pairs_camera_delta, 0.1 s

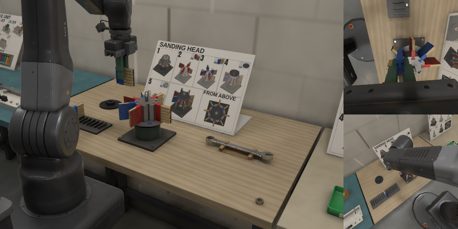R -161 -130 1156, -1 90 43, 51 -36 78, 11. Base. Camera 603, 1 -91 -42

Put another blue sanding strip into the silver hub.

position x=+17 y=+4 z=-10 rotation rx=-0.3 ry=+8.2 rz=+3.7 grip=-11 | base forward=+0 left=+0 turn_left=+0.0
